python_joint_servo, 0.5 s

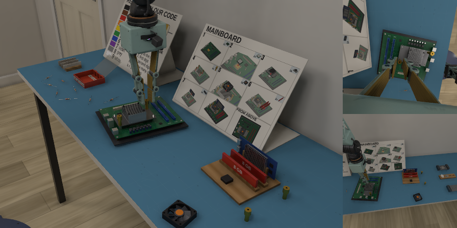R joints 22 47 120 -4 13 80, 635 -255 89, 0 -2 -100, -99 14 0, 22. Torso joints 232. Camera 75 -1125 632, 52 68 -51, 79 -61 0
arm.servo_j([0.390, 0.812, 2.094, -0.075, 0.234, 1.399])
arm.gripper.move(0.022)
torso.move(0.232)

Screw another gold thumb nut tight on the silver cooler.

arm.servo_j([0.389, 0.810, 2.103, -0.081, 0.215, 0.701])
